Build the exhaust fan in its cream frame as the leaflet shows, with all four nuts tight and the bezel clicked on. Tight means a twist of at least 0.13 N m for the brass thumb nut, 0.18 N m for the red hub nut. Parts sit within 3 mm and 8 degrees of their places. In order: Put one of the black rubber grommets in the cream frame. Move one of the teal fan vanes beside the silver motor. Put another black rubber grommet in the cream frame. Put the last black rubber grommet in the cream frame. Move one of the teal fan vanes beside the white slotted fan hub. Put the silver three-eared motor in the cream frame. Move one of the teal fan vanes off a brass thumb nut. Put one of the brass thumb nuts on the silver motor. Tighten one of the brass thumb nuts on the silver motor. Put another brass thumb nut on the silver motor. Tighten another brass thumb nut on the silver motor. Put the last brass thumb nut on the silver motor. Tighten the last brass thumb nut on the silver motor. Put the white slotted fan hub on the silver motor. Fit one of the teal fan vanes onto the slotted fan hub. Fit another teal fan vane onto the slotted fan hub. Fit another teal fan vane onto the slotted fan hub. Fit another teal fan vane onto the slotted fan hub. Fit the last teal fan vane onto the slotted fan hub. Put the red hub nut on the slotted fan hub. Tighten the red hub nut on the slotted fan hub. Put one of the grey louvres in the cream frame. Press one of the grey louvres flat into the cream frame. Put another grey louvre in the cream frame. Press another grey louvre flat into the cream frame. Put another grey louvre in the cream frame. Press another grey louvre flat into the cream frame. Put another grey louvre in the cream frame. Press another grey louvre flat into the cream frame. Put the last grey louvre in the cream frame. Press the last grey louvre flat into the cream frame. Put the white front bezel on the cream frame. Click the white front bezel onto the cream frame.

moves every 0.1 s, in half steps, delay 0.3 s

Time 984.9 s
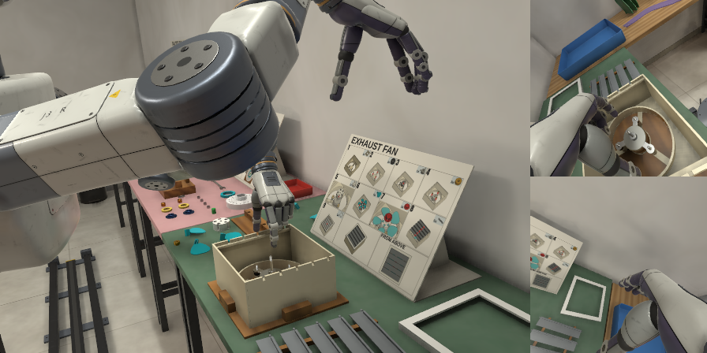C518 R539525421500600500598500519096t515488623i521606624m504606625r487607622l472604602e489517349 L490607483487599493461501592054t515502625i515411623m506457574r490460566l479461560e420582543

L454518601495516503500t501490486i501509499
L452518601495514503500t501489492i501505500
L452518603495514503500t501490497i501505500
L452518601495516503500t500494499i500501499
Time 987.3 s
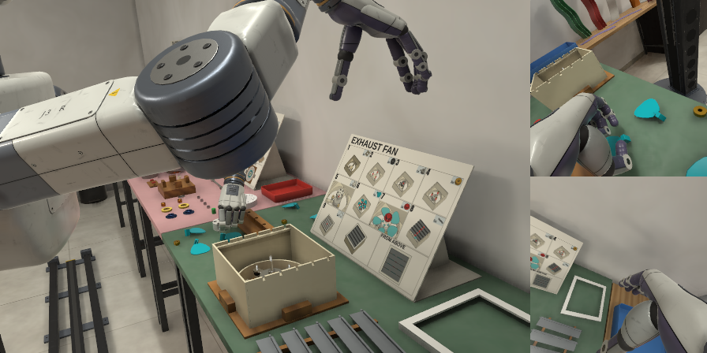C518 R539525422500600500598500519096t515488623i521606624m504606625r487607622l472604602e489517348 L458633547478596485493514599013t517473606i517434608m506457574r490460566l479461560e397573556

L500502500
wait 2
Lt500495500i500505500
hold
Li500505500
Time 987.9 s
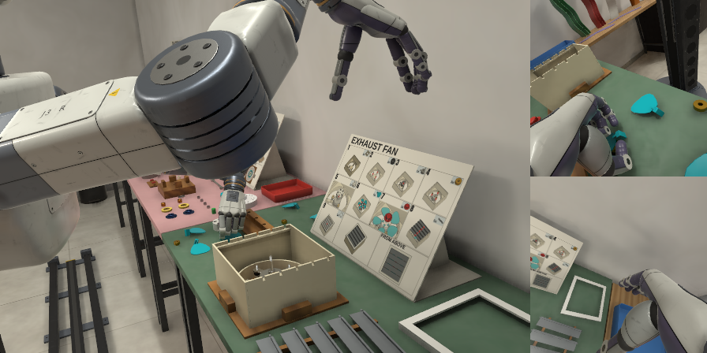C518 R539525422500600500598500519096t515488623i521606624m504606625r487607622l472604602e489517348 L458637547478596485493514599013t517473606i517434608m506457574r490460566l479461560e397575555

Li500505500
Lt500499500i500505500
Lt500498500i500505500
Lt500497500i500505500
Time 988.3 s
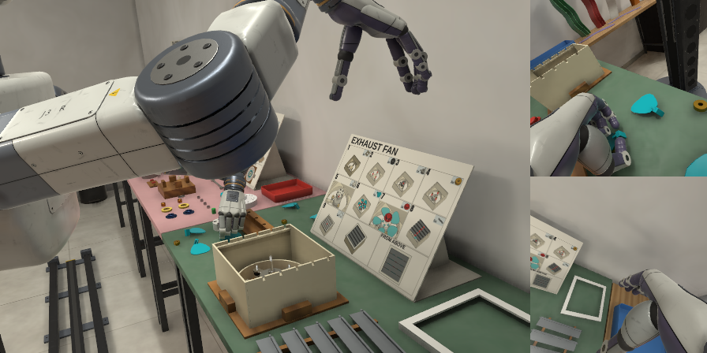C518 R539525422500600500598500519096t515488623i521606624m504606625r487607622l472604602e489517348 L458637547478596485493514599006t517468606i518438608m506457574r490460566l479461560e397575555

Lt500496500i500505500
Lt500498500i500503500
Lt501499499i501502498m500500499l500499499
Lt501497497i501504496m500500497r500500497l501500498
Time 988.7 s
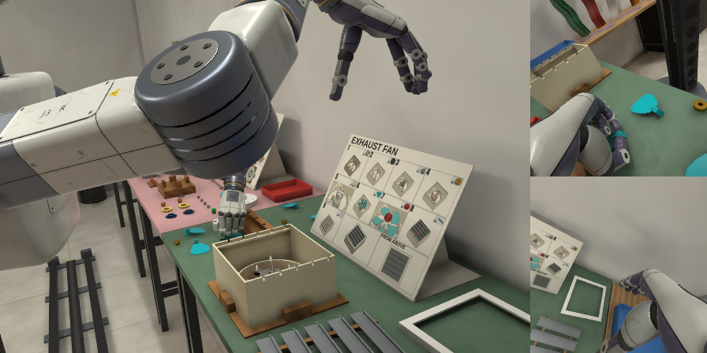C518 R539525422500600500598500519096t515488623i521606624m504606625r487607622l472604602e489517348 L458637547478596485493514599001t517466607i518444609m506457574r490460566l479461560e397575555

Ll501500497
Lt501495498i501505498m500500497r500500497l501499497
Lm500500497r500500497l501500497
Lt500496499m500500497r500500497l501500498
